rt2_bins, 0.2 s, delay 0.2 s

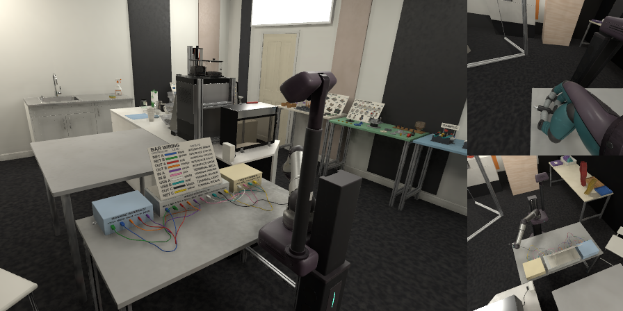R 367 -491 25, -18 -43 -88, -92 39 0, 0, tips 17 34 106, 19 56 108, 7 44 63, -10 41 57, -22 42 51. Base. Camera -609 924 901, 73 -59 -34, -62 -79 4

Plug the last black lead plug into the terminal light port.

0 139 131 130 116 130 142 255 128 128 128 128 128 128 128 128 128 128 128 128 128 128 128 128 128 128
